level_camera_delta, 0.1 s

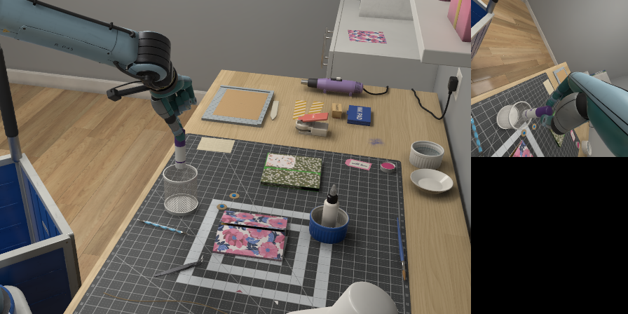R -113 600 1120, 32 95 5, -16 0 99, 9, tips 18 38 148, 18 76 148, 7 54 74, -12 51 67, -26 50 60. Camera 814, 1 51 86, 100 -3 0

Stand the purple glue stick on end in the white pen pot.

R500510500500500500491t500510497i501491498m500500500r500499500l501499501
